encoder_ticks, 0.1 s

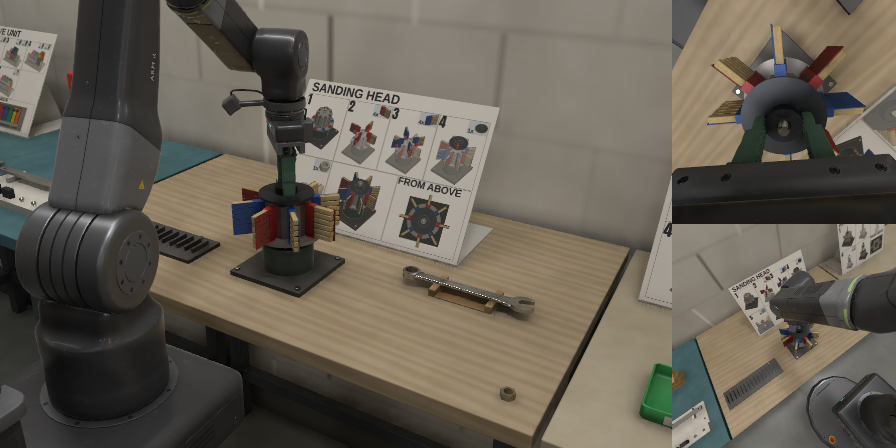R joints -12 31 94 0 56 59, 509 25 165, 0 0 -100, 74 67 0, 39. Torso joints 477. Base. Camera -416 -582 603, 79 44 -42, 49 -87 1
1917,2395,3116,2046,2681,2722,39,477,0,0,2048

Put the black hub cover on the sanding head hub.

1917,2399,3119,2046,2674,2721,0,477,0,0,2048
